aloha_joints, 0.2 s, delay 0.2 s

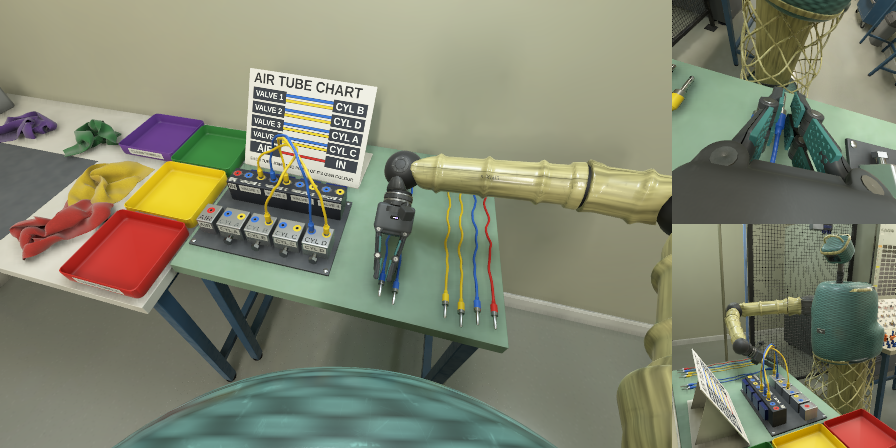R joints 85 45 80 111 135 90 -104, 493 -96 874, -80 20 -57, 24 97 0, 12. Torso joints 607. Camera 128 1 1452, 65 1 -76, 2 -100 0
[1.476, 0.777, 1.389, 1.935, 2.362, 1.572, -1.822, 0.11, 0.607]

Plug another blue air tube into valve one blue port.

[1.545, 0.784, 1.424, 1.961, 2.429, 1.593, -1.768, 0.00, 0.607]
